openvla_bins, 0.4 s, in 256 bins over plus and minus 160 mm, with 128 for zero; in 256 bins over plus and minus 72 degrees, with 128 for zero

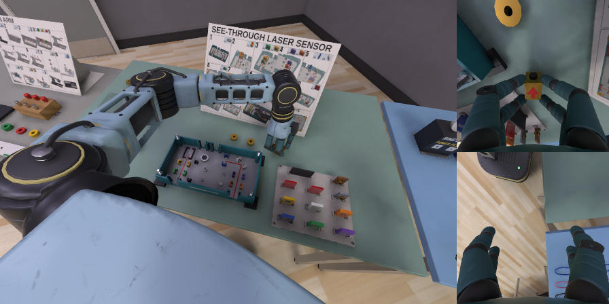R 467 273 322, 0 54 84, 35 -79 51, 112, tips 19 -66 131, 19 66 131, -19 66 131, -19 -66 131. L 173 -15 605, 16 64 75, 63 -65 42, 20, tips 19 18 129, 19 -17 130, -19 -17 130, -19 18 130. Base. Head 33 57. Camera 536, 0 -54 -84

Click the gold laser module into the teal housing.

128 128 128 128 128 128 255 128 128 128 128 128 128 128 128 128 128 128 128 130 130 126 128 128 129 11 128 125 126 128 133 124 128 133 124 128 123 125 128 128 128 128 128
